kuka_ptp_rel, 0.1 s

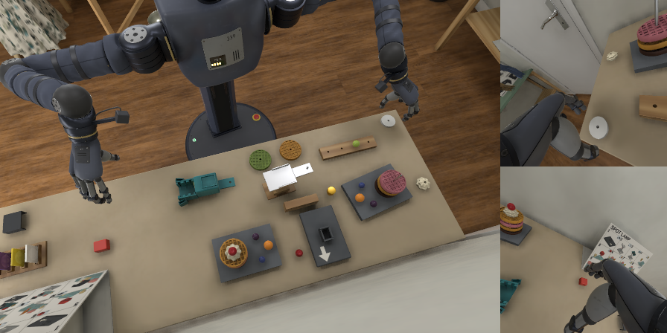R joints 92 99 -66 133 -104 90 -123, 378 -420 225, 0 0 -100, 91 -42 0, 96, tips 15 -12 123, 21 106 124, 4 106 125, -13 107 122, -28 104 102. L joints 76 98 -87 120 51 -62 70, 429 504 59, 0 0 -100, -82 -57 0, 70, tips 15 -4 125, 24 -90 126, 6 -89 125, -10 -40 66, -22 -39 60. Torso joints 605. Camera 764 -169 932, -36 13 -92, 38 92 -2

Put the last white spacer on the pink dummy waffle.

R: PTP_REL {A1 0.07, A2 0.13, A3 0.06, A4 0.13, A5 0.09, A6 0.03, A7 0.00}
L: PTP_REL {A1 -0.05, A2 0.12, A3 -0.07, A4 0.09, A5 -0.11, A6 0.14, A7 0.09}
L: GRIP(67.6)
L: SET_thumb({thumb_x 0.0, thumb_y -3.7, thumb_z 0.0})
L: SET_middle({middle_x 0.0, middle_y 1.9, middle_z 0.0})
L: SET_ring({ring_x 0.0, ring_y 0.0, ring_z -1.8})
L: SET_little({little_x 0.3, little_y 0.0, little_z -1.1})
